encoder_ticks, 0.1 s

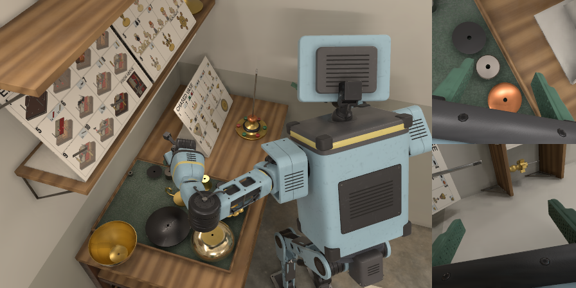R joints 63 26 -33 138 18 -34 -60, 477 -34 341, 62 70 34, -23 -25 94, 110. L joints 98 116 -74 125 79 -51 30, 376 573 132, 53 14 -83, 24 -97 -1, 76. Torso joints 367. Base. Camera -591 700 1274, 64 -21 -74, -32 -95 -1
2763,2340,1677,3619,2250,1658,1369,110,3165,3373,1200,3468,2944,1464,2394,76,367,0,0,2048

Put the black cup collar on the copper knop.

2770,2338,1678,3620,2252,1652,1370,110,3167,3376,1136,3407,2892,1546,2423,76,364,0,0,2048
